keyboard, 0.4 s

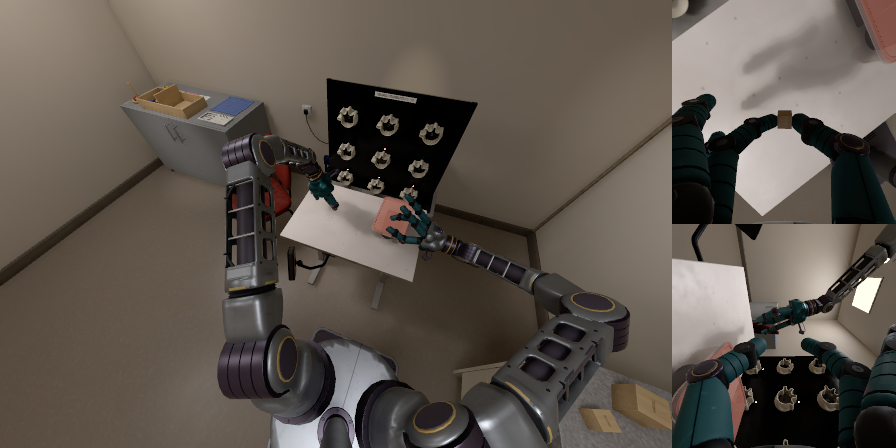R 274 857 634, -90 0 44, 0 -100 0, 60, tips 0 -46 232, 37 165 206, 0 43 234, -37 165 206. L -26 963 856, 32 95 4, 52 -14 -84, 20, tips 0 27 231, 37 -124 232, 0 -22 232, -37 -124 232. Camera 1804, 0 80 60, 100 0 0

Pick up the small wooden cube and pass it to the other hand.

R> a11 w5 L> d24 r33 s26 i2 e7 l14 x15
